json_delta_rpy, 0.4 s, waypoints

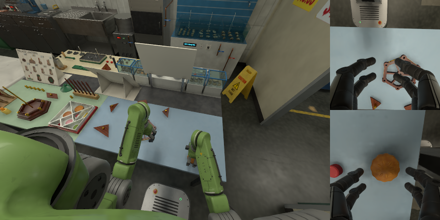R 358 -92 891, 0 0 -100, -100 0 0, 86, tips 19 -52 147, 18 51 146, -18 51 146, -18 -51 146. L 370 198 1000, 0 0 -100, 0 100 0, 38, tips 18 27 147, 18 -27 147, -18 -27 146, -18 26 146. Base. Camera 104 18 1657, 59 15 -79, 24 -97 0

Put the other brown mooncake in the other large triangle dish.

{"right": {"position": {"x": -0.4, "y": 2.0, "z": -25.3}, "rotation": {"roll": 0.2, "pitch": -0.3, "yaw": 0.0}, "thumb": {"thumb_x": 0.0, "thumb_y": 0.9, "thumb_z": -0.8}, "index": {"index_x": 0.0, "index_y": 0.3, "index_z": 0.0}, "middle": {"middle_x": 0.0, "middle_y": 0.3, "middle_z": 0.0}, "ring": {"ring_x": 0.0, "ring_y": -0.3, "ring_z": 0.0}}, "left": {"position": {"x": -0.2, "y": 0.0, "z": 0.0}, "thumb": {"thumb_x": 0.5, "thumb_y": 0.4, "thumb_z": 0.3}, "index": {"index_x": 0.0, "index_y": 0.3, "index_z": -0.1}, "middle": {"middle_x": 0.0, "middle_y": -0.1, "middle_z": 0.0}, "ring": {"ring_x": 0.0, "ring_y": 0.1, "ring_z": 0.0}}}
